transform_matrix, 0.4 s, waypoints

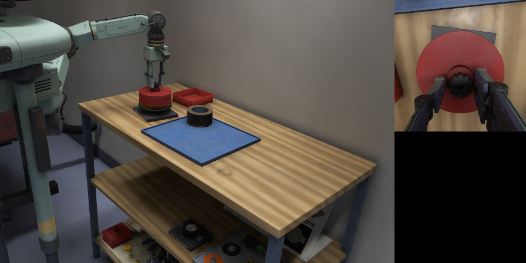R 769 2 142, 0 0 -100, -95 33 0, 38. Base. Camera -409 -930 607, 78 47 -41, 54 -84 5
matrix: -0.327 -0.945 -0.002 0.769 -0.945 0.327 0.002 0.002 -0.002 0.003 -1.000 0.142; gripper: 0.038
base: 0.000 0.000 0.000

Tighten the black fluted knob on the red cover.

matrix: -0.542 -0.840 -0.001 0.768 -0.840 0.542 0.003 0.003 -0.002 0.003 -1.000 0.142; gripper: 0.021
